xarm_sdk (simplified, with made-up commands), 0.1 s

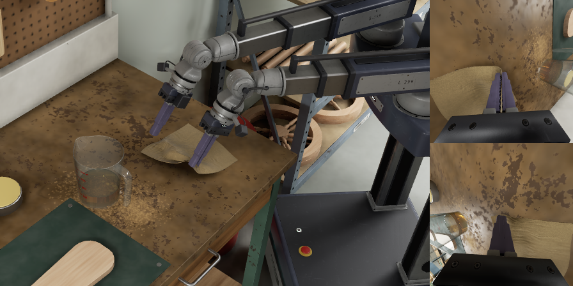R 771 151 43, 44 23 -87, -77 -40 -50, 0. L 680 279 43, 44 23 -87, 76 41 50, 2. Camera 949 1610 1287, -17 -74 -65, -98 15 9
right.set_servo_cartesian([771.0, 150.6, 42.9, -149.9, -0.1, -62.3])
right.set_gripper_position(0)
left.set_servo_cartesian([679.9, 279.1, 42.8, 149.9, 0.1, 118.1])
left.set_gripper_position(26)

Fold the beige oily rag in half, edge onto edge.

right.set_servo_cartesian([771.2, 150.6, 44.5, -149.3, -0.2, -62.3])
left.set_servo_cartesian([680.4, 278.8, 43.9, 149.3, 0.1, 118.1])
left.set_gripper_position(0)
